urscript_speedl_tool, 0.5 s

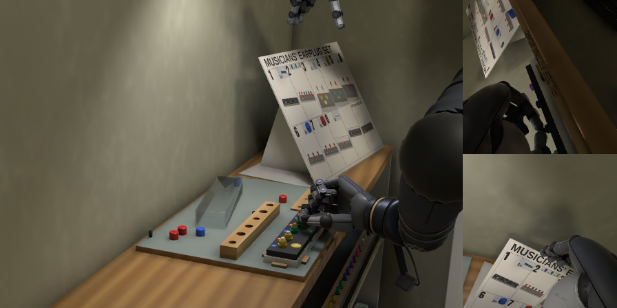R 174 102 1406, 0 100 0, -74 0 68, 96, tips 15 -12 123, 21 106 124, 4 106 125, -13 107 122, -28 104 102. L 118 394 1067, -98 13 15, -15 6 -99, 0, tips 18 -37 106, 19 -53 107, 7 -44 68, -10 -41 60, -22 -40 55. Camera 446, 1 27 96, 100 -3 0

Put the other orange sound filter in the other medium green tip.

speedl(in_tool([0.000, 0.000, 0.000, 0.00, 0.00, 0.00]), a=5) # right
rq_move(0) # right
set_thumb([0.000, 0.000, 0.000]) # right
set_index([0.000, 0.000, 0.000]) # right
set_middle([0.000, 0.000, 0.000]) # right
set_ring([0.000, 0.000, 0.000]) # right
set_little([0.000, 0.000, 0.000]) # right
speedl(in_tool([0.004, -0.001, 0.001, 0.00, 0.00, 0.00]), a=5) # left
rq_move(254) # left
set_thumb([0.000, 0.000, 0.000]) # left
set_index([0.000, 0.000, 0.000]) # left
set_middle([0.000, 0.000, 0.000]) # left
set_ring([0.000, 0.000, 0.000]) # left
set_little([0.000, 0.000, 0.000]) # left
